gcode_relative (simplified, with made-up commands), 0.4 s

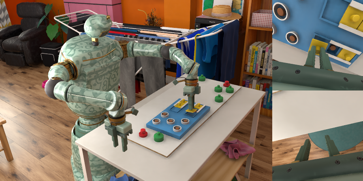R 643 -360 106, 0 0 -100, 100 -1 0, 41. L 691 136 78, 11 -14 -98, -15 98 -15, 13. Base. Camera 1309 -978 786, -60 67 -43, 76 65 -6

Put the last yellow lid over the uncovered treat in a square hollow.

T2 G91 G1 X-1.6 Y1.0 Z-14.2 A0.0 B0.0 C0.0 S0.0
